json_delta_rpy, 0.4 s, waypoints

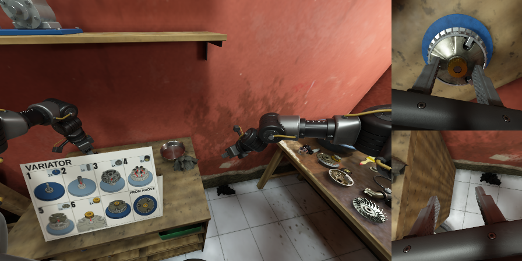R 607 -94 103, 39 31 -87, 63 -78 0, 55. L 511 629 77, 0 0 -100, 46 89 0, 50. Base. Camera 135 12 622, 77 11 -63, 14 -99 0

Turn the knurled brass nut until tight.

{"right": {"position": {"x": 0.0, "y": -0.3, "z": -0.1}}, "left": {"position": {"x": 8.3, "y": -4.0, "z": 81.2}, "rotation": {"roll": 0.0, "pitch": -0.1, "yaw": 0.1}}}
